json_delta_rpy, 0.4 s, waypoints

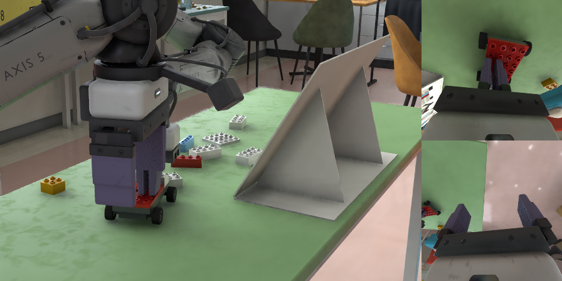R 401 -381 921, 0 0 -100, 0 -100 0, 94. L 299 14 755, 0 0 -100, -100 -2 0, 7. Base. Camera 602 -987 1151, -19 94 -29, 98 20 2

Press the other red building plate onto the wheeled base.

{"right": {"position": {"x": 0.2, "y": -0.8, "z": 0.0}}, "left": {"position": {"x": 0.0, "y": 0.0, "z": -2.0}, "rotation": {"roll": 0.1, "pitch": 0.0, "yaw": 0.3}, "grip": 0.09}, "base": {"forward": 0.0, "left": -0.2, "turn_left": 0.0}}
